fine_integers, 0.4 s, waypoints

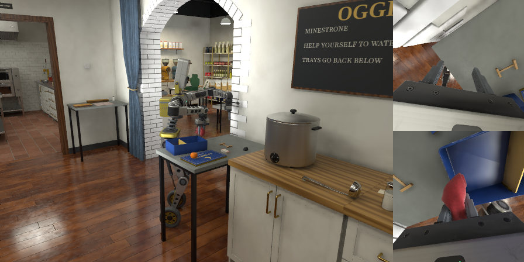R 276 -277 132, -11 21 -97, -87 -49 -1, 26. L 515 56 191, 8 0 -100, -2 -100 -1, 68. Base. Camera 469 -2540 743, -10 96 -25, 99 10 0
27575,-27662,13175,-25946,15090,3015,2628,51486,5602,19121,-31344,332,-1285,6805,0,0,0

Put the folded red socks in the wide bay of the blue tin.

21880,-32541,13480,-26351,14257,3504,2602,51994,5262,19333,-31384,-74,-1427,7305,3,-3,-4
